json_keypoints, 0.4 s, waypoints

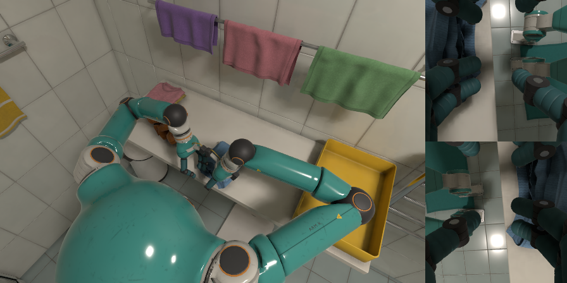R 309 -7 916, -10 37 -92, 100 2 -10, 28, tips 0 -23 146, 12 22 147, -12 22 147. L 311 64 913, -9 -35 -93, -100 4 8, 28, tips 0 23 146, 12 -22 146, -12 -22 147. Base. Camera -10 -258 1667, 48 37 -79, 58 -81 -2
{"right": {"points": [320.8, -51.1, 1026.9, 285.5, -7.2, 918.3, 332.9, -6.4, 913.6], "thumb": [0.0, -23.1, 145.6], "index": [11.5, 21.6, 146.7], "middle": [-11.5, 21.8, 146.7]}, "left": {"points": [322.1, 105.7, 1025.2, 286.9, 64.6, 915.5, 334.7, 62.6, 911.4], "thumb": [0.0, 23.3, 145.6], "index": [11.5, -21.6, 146.4], "middle": [-11.5, -22.0, 146.7]}, "base": [0.0, 0.0, 0.000]}

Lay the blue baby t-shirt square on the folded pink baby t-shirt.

{"right": {"points": [331.6, -48.9, 1058.5, 295.3, -7.1, 949.4, 342.9, -6.1, 944.4], "thumb": [0.0, -22.8, 145.5], "index": [11.5, 21.0, 146.7], "middle": [-11.5, 21.1, 146.7]}, "left": {"points": [332.9, 103.1, 1056.9, 296.7, 64.0, 946.7, 344.6, 62.0, 942.2], "thumb": [0.0, 23.4, 145.6], "index": [11.5, -21.0, 146.3], "middle": [-11.5, -21.3, 146.6]}}
